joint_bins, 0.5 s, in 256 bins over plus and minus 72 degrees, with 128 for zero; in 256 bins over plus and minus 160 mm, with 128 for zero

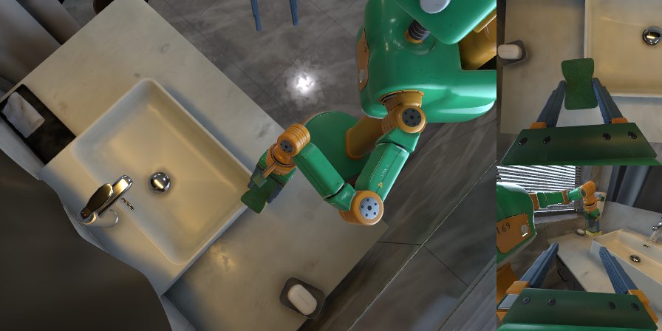R joints 49 48 -21 88 -44 90 -57, 347 -89 305, -14 97 -18, 99 14 -2, 80. L joints 94 65 -78 114 -110 107 94, 389 315 191, 28 36 -89, 78 -63 -1, 51. Torso joints 777. Camera 414 422 1109, 1 -19 -98, -100 1 -1

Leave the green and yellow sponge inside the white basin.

128 128 128 128 128 128 128 255 128 107 123 80 124 98 75 158 128
